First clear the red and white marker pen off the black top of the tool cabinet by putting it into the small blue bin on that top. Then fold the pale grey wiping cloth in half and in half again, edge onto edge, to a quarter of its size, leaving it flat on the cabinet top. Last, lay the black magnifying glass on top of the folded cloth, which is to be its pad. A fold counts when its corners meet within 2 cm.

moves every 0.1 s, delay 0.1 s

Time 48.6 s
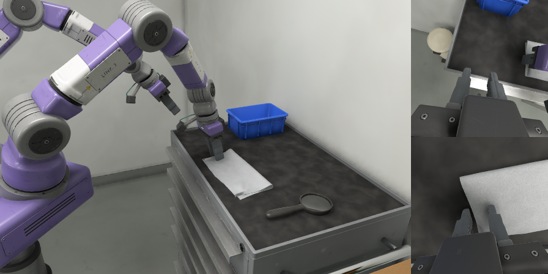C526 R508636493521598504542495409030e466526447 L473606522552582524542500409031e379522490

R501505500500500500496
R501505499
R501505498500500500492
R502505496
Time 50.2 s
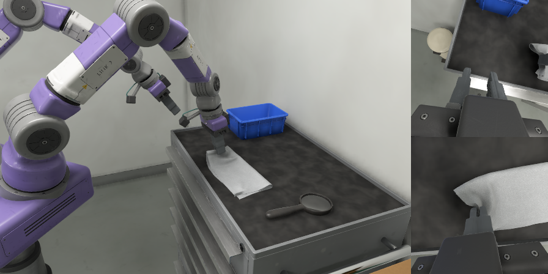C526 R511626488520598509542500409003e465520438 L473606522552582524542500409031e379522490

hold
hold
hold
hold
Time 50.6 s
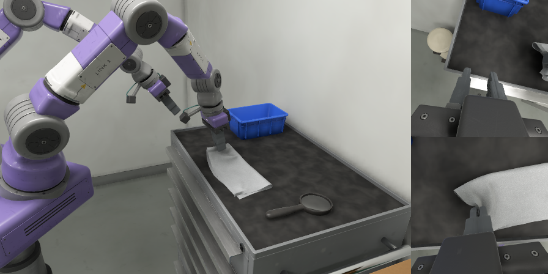C526 R511626488519598509542500409003e465520437 L473606522552582524542500409031e379522490

R503489492504500502500
R508479482508500504500
R511475475511500506500
R513478473513500507500
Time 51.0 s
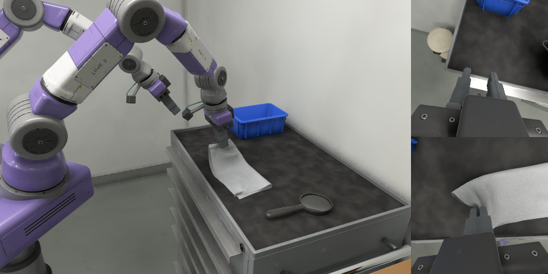C526 R514617480513597521542514410003e464517427 L473606522552582524542500409031e379522490

R515484472515500507500
R515491471517500508500
R515497472518500508500
R515502474518500508500
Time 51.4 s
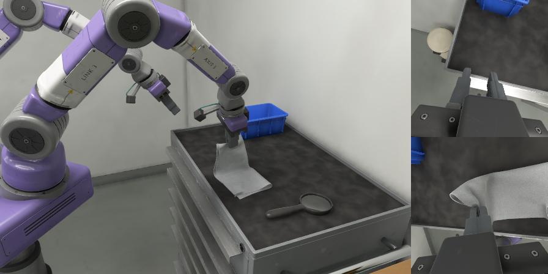C526 R520614469503591542539537416003e466518411 L473606522552582524542500409031e379522490

R513507476517499508500
R512510477517499508500 L500500501
R512513478518500507500
R512515478518501507500
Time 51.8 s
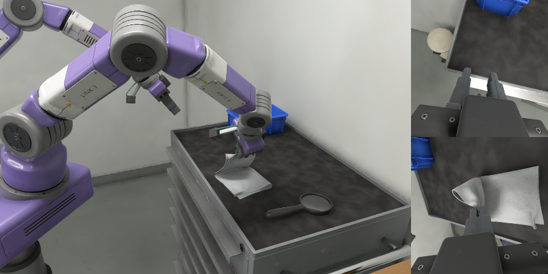C526 R526618458492574566532565431003e473530397 L473606522552582524542500409031e379522490

R511517478517500508500
R510518480516500508500e513548475
R509519484513500506500
R507518486510500504500
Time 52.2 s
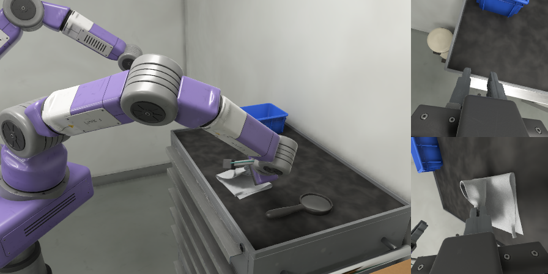C526 R530625450485558580525580446003e478550387 L473606522552582524542500409031e378522490

R505517489507500503500
R504517491504501502500
R503511495
hold
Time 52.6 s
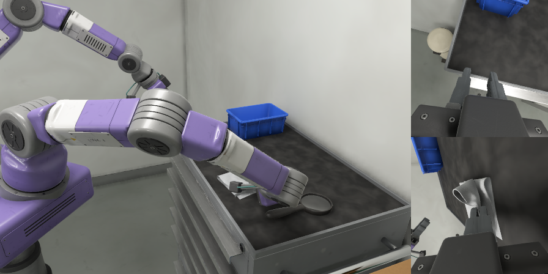C526 R532632446484552584522585452003e480560385 L473606522552582524542500409031e378522490

hold
hold
hold
R500500500500499501511
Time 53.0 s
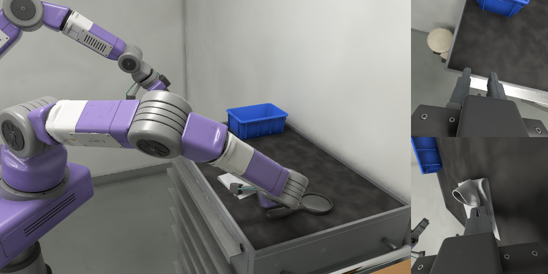C526 R532632446484552584522585452003e480560385 L473606522552582524542500409031e379522490

hold
R500500500501500500500
hold
hold
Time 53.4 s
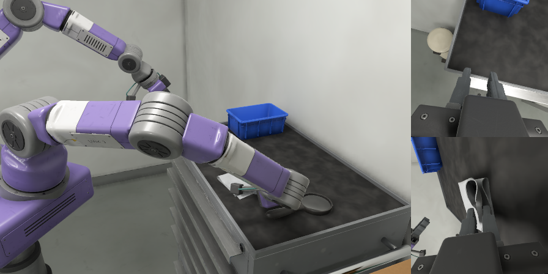C526 R532632446483551584522585452014e480560385 L473606522552582524542500409031e379522490

hold
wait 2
R505495490
R510488480
R511477477
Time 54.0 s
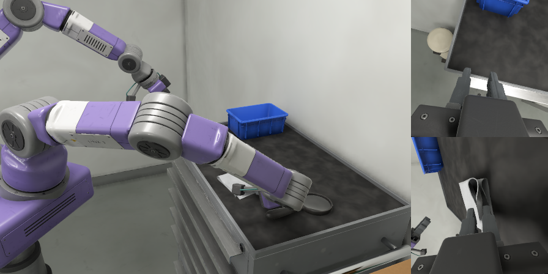C526 R535628441483551584522585452014e480560385 L473606522552582524542500409031e379522490

R510470480499500500505
R511475484494500498500
R512486488489500496509
R510496491485500495500
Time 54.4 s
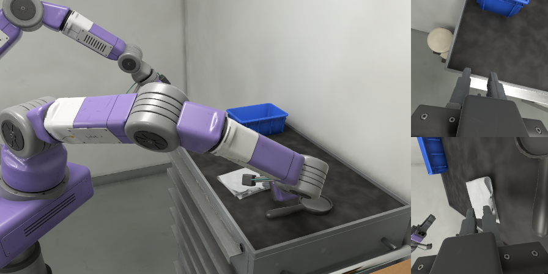C526 R540619434486561578526578443023e479554386 L473606522552582524542500409031e379522490

R509502492483500495511
R508504493482500494500
R509504493482500494505
R510504492482500494500
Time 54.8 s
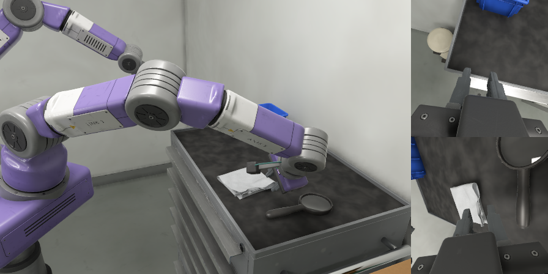C526 R543620431491579561531560426032e479546392 L473606522552582524542500409031e379522490

R510506492482500494504
R510506492482500494500
R510505492482500494504
R510504491481500494500
